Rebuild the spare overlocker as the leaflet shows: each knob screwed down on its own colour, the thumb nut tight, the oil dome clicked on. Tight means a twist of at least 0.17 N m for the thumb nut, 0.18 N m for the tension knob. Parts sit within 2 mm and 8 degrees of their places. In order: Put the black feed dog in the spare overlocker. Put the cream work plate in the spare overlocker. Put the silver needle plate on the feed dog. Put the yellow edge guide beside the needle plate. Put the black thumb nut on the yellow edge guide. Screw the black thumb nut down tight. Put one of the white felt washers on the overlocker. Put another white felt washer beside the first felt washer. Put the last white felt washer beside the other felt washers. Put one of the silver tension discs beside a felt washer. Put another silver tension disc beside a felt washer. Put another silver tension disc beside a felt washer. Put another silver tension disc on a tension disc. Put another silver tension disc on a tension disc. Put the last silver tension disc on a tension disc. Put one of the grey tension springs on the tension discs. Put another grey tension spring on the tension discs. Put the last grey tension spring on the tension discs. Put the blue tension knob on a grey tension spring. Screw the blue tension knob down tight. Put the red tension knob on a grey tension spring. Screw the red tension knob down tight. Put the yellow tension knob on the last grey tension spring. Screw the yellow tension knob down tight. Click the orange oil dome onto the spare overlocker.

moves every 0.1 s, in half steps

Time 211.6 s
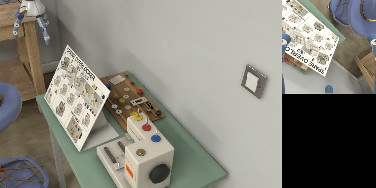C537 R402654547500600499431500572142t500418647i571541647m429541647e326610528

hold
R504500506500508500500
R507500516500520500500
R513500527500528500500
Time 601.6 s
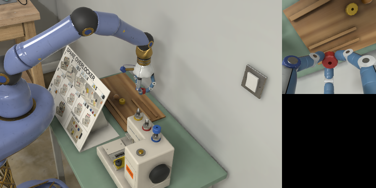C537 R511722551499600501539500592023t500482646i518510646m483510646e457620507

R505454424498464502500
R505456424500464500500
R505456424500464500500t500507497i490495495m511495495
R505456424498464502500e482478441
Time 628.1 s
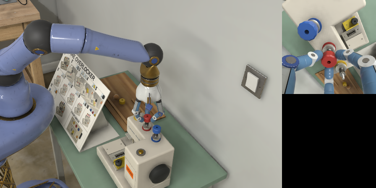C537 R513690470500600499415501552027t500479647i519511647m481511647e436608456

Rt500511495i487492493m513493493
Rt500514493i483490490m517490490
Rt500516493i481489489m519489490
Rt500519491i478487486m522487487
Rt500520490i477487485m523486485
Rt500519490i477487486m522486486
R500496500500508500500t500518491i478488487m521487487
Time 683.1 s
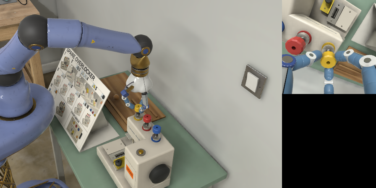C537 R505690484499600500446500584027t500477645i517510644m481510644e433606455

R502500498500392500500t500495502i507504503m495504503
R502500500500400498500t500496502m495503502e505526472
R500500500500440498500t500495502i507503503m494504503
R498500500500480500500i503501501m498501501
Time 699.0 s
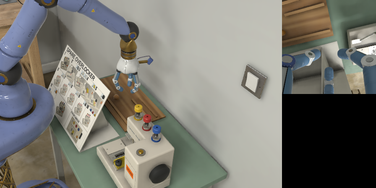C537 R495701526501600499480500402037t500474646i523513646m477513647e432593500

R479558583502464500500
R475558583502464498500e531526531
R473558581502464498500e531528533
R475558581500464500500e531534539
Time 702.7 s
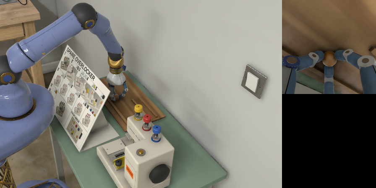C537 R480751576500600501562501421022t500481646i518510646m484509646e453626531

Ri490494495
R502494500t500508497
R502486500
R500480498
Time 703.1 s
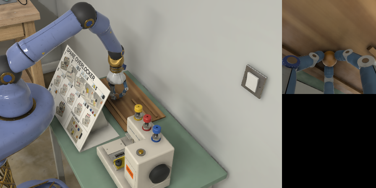C537 R480749576500600501562500421022t500481646i518510646m484509646e453625530

R498476498
R498474500
R498478500
R500486500
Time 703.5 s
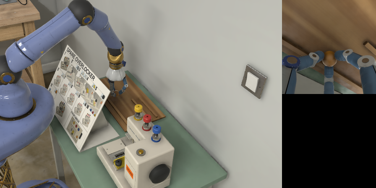C537 R480744576501600501562500421022t500481646i518510646m484509646e451621529

hold
hold
hold
R505480474500494500500
R512458444500490500500
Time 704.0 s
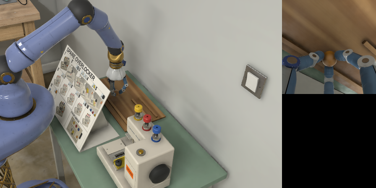C537 R481742574501600501563500422022t500481646i518510646m484509646e451619527

R515444423500486500500
R517438415500484500500e489450420
R519436413500484500500
R521434413498484502500
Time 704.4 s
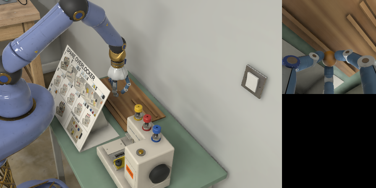C537 R483731558501600502570500429022t500481646i518510646m484509646e448608511

R517434417498484502500
R517436417500484502500
R517436413500484502500
R517436413498484502500
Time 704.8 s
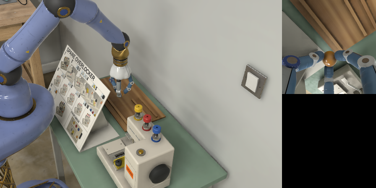C537 R488714537501600502580500439022t500481646i518510646m484509646e440599496

R515438415498484502500e462472445
R513438412498484500500e460474446
R511438410500486500500e456476456
R509438412500484502500e455478464
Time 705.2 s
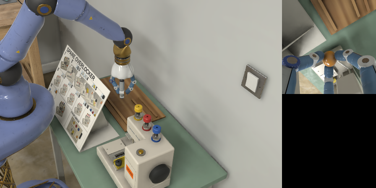C537 R490701518501600502586500449022t500481646i518510646m484509646e430593485

R510442408498482502500e459484468
R512446404498480502500
R512452400500478500500
R512460400500478500500i490493495m510496495
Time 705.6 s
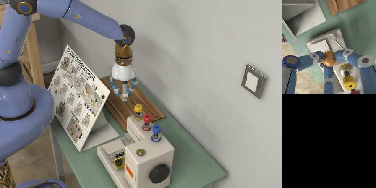C537 R492688497501600502593500463022t500481646i518510646m484508646e421589478

R514472394498478502500
R518482391498480502500
R526492391498482500500e510520450
R534498393498482500500
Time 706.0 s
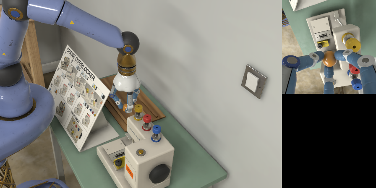C537 R496684473500600501598500478022t500481646i518510646m485509646e420592469

R540506395500484500500
R544514398500484500500
R540526401498484498500
R534538407498482498500
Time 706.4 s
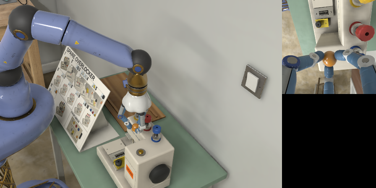C537 R504687450499600502600501491022t500481646i518510646m485509646e427601458

R523550431498484498500e524546457
R514554458498488500500e519538467
R509536482
hold
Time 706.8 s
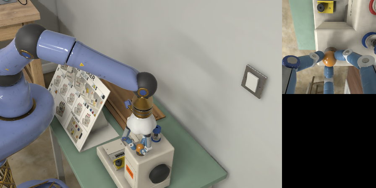C537 R508697440499600502600501500022t500481646i518510646m485509646e432609451

R500500502498500498500t500507497i491495496m508497497
Rt500506497i493496497m506498498
hold
hold
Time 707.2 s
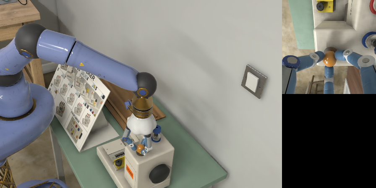C537 R508697440500600501600500500022t500482646i518510646m484509646e431609451

R502504500t500505498
R504506500
R504504502
hold
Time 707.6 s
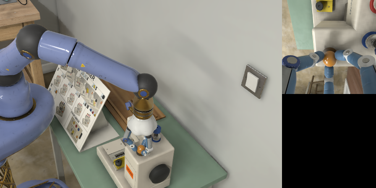C537 R509698440500600501600500500022t500482646i518510646m484509646e432609451

R500500500
hold
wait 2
R500504500
R500508500
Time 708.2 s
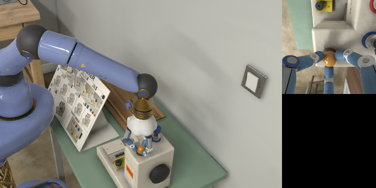C537 R508698440500600501600500500022t500482646i518510646m484509646e432610451

R498508502
R498506502
R500504502
R500504502
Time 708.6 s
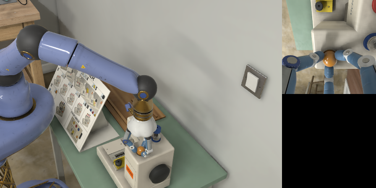C537 R508700440500600501600500500022t500482646i518510646m484509646e432610451

R500508500i491496496m507497497
R500510500t500506498i490495496m508496497
Rt500507497i489494495m509495496
Rt500508497m510495496
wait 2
R502504500
R502500500
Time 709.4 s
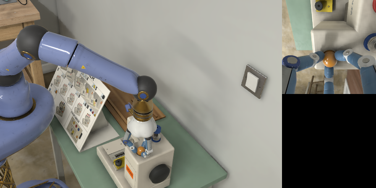C537 R508700440500600501600500500022t500482646i518510646m485509646e433610450

R502498500
R502498500
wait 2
Rt500504498i494497498m505498498
R500500502t500501500i499500500m501500500
Rt500499500i501500500m499501500
Rt500498500i501501500m499501500
Rt500498500i502501500m498501500
Rt500497500i503502500m498501500
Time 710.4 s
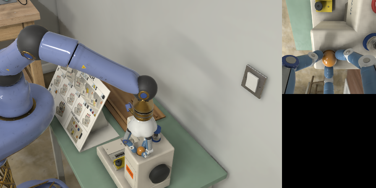C537 R509700440500600501600500500026t500479647i520511646m482510647e433610451

Rt500496500i503502500m495503500
hold
R500496500
R500476498t500499500
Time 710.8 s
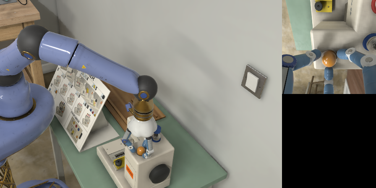C537 R509700440500600501600500500035t500475647i523512646m478512647e433610451

R500456498
R498458500500492500500
R494474502500482500500
R484476503500478500500
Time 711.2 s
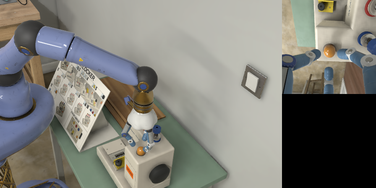C537 R508692440500600501600500507035t500474647i523513646m477513647e430607452

R472472505500478500500t500498500i502501500m498501499
R453468514500474500500t500492500i506504500m494504499
R437468526500468502500t500487500i511507500m489507500e442458512
R431470533500466502500t500484500i514509500m486509500e437458516
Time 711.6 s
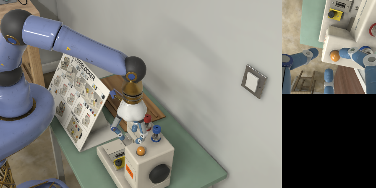C537 R498685443500600500596500527049t500467647i528516646m472516646e421599454

R431472535502466502500t500483500i516509500m484509500
R433474533502466502500t500482500i516509500m484509500
R431474533502466500500t500482500i516509500m483509500
R429474535502466500500t500486500i513507500m487507500
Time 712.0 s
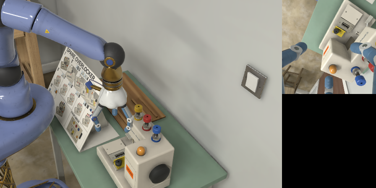C537 R483679451500600500586499551093t500445647i547527647m453527647e407590462

R429474537500466502500
R437480534500470502500
R447484526502476502500i501501500m499501500
R467490515502486502500
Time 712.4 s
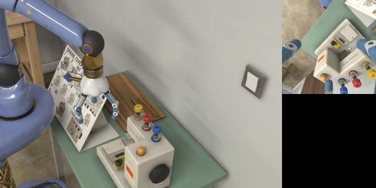C537 R469675458500600500573500569109t500437647i554531647m446531647e396582479

hold
hold
hold
hold
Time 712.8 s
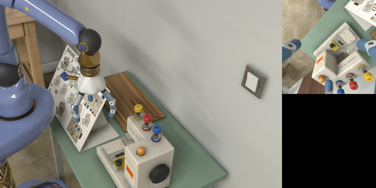C537 R468674459500600500571500570110t500437647i554531647m446531647e395582481

hold
hold
hold
hold
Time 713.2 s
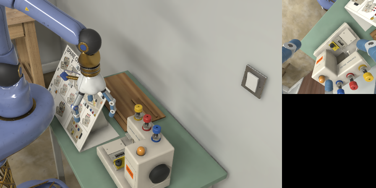C537 R468674459500600500571500570110t500437647i554531647m446531647e396582481

hold
hold
hold
hold
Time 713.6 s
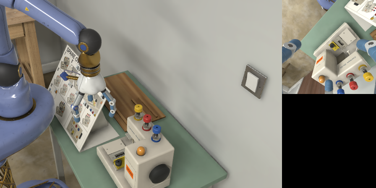C537 R468674459500600501571500570110t500437647i554531647m446531647e396582481

done
